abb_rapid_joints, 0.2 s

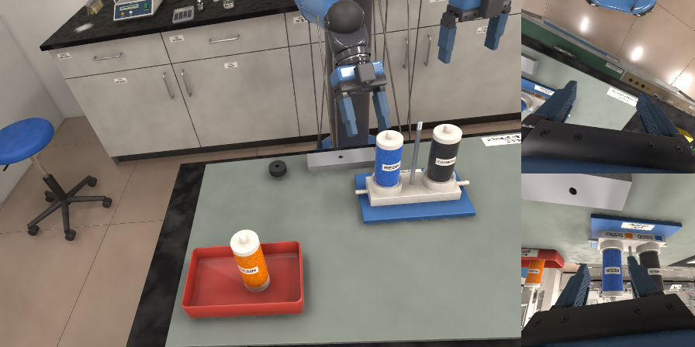R joints 4 -1 101 -2 -55 -7, 588 -262 130, 71 -9 -70, 0 99 -12, 59. L joints -27 26 89 0 -115 27, 518 -12 196, 0 0 -100, 0 100 0, 94. Torso joints 816. Camera 1149 -540 594, -74 7 -67, 24 96 -17
T_ROB_R: MoveAbsJ [4.4,-0.6,100.9,-2.3,-54.9,-6.6], vmax, fine, tool0;
T_ROB_R: g_MoveTo 59.1;
T_ROB_L: MoveAbsJ [-27.5,25.7,89.3,0.0,-115.0,27.5], vmax, fine, tool0;
T_ROB_L: g_MoveTo 94.0;
Set_torso [816.0];

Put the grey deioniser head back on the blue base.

T_ROB_R: MoveAbsJ [5.1,0.0,101.6,-1.3,-61.0,-14.9], vmax, fine, tool0;
